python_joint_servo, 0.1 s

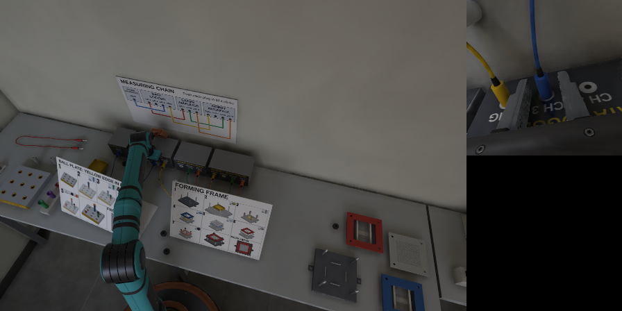R joints -6 10 93 -3 68 23, 786 61 57, 14 -4 -99, 28 96 0, 34. Base. Camera -17 -307 1268, 57 -3 -82, -3 -100 1
arm.servo_j([-0.100, 0.178, 1.632, -0.058, 1.189, 0.405])
arm.gripper.move(0.034)
base.move(0.000, 0.000, 0.000)

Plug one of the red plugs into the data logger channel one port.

arm.servo_j([-0.109, 0.167, 1.576, -0.066, 1.267, 0.477])
